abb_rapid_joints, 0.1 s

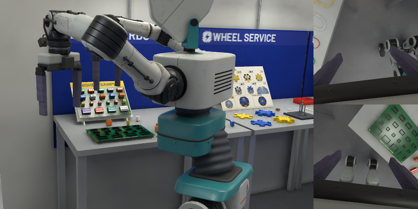R joints 116 10 -91 80 115 -98 71, 440 0 272, 0 0 -100, 0 -100 0, 128. L joints 13 118 7 118 124 -94 28, 310 391 270, 0 0 -100, 0 -100 0, 128. Torso joints 302. Base. Camera -489 1160 529, 50 -84 -22, -86 -52 3
T_ROB_R: MoveAbsJ [116.1,9.9,-91.1,79.6,114.9,-97.7,71.2], vmax, fine, tool0;
T_ROB_R: g_MoveTo 128.0;
T_ROB_L: MoveAbsJ [12.5,118.1,7.1,117.6,123.9,-94.2,27.6], vmax, fine, tool0;
T_ROB_L: g_MoveTo 128.0;
Set_torso [302.1];
Set_base [0.0,0.0,0.0];

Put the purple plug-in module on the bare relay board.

T_ROB_R: MoveAbsJ [116.1,9.6,-91.2,79.3,114.8,-97.8,71.1], vmax, fine, tool0;
T_ROB_L: MoveAbsJ [13.2,117.8,6.7,117.8,123.7,-94.4,27.6], vmax, fine, tool0;
Set_base [0.0,0.0,-1.6];
